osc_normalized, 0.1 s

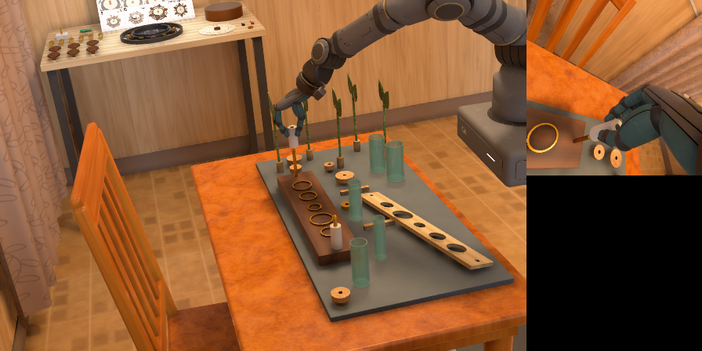R 560 -143 163, -3 -3 -100, 91 -42 -1, 12, tips 13 26 104, 18 50 104, 3 53 105. Base. Camera 752 1483 845, -6 -90 -43, -99 12 -11

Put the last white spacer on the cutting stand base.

[0.001, -0.005, -0.006, 0.000, 0.000, 0.000, 0.99, 0.000, 0.000, 0.000, 0.000, 0.000, 0.000, 0.000, 0.000, 0.000, 0.000, 0.000, 0.000]
